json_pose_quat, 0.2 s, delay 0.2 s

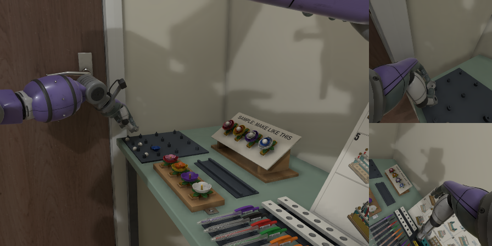R 493 -163 372, 0 0 -100, 95 30 0, 96, tips 15 -12 123, 21 106 124, 4 106 125, -13 107 122. L 485 487 28, 50 -23 -83, -40 -92 1, 10, tips 17 -28 107, 18 -63 108, 6 -43 70, -10 -40 63. Base. Camera 83 -458 339, 51 82 -27, 85 -53 1
{"right": {"position": [0.493, -0.163, 0.372], "rotation": [0.000, 0.591, 0.807, -0.001], "gripper": 0.096, "thumb": [0.015, -0.012, 0.123], "index": [0.021, 0.106, 0.124], "middle": [0.004, 0.106, 0.125], "ring": [-0.013, 0.107, 0.122]}, "left": {"position": [0.485, 0.487, 0.028], "rotation": [0.065, 0.938, -0.192, 0.280], "gripper": 0.010, "thumb": [0.017, -0.028, 0.107], "index": [0.018, -0.063, 0.108], "middle": [0.006, -0.043, 0.070], "ring": [-0.010, -0.040, 0.063]}, "base": [0.000, 0.000, 0.000]}

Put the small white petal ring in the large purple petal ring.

{"left": {"position": [0.480, 0.435, 0.048], "rotation": [0.059, 0.947, -0.197, 0.245], "gripper": 0.009, "thumb": [0.017, -0.028, 0.105], "index": [0.018, -0.062, 0.107]}}
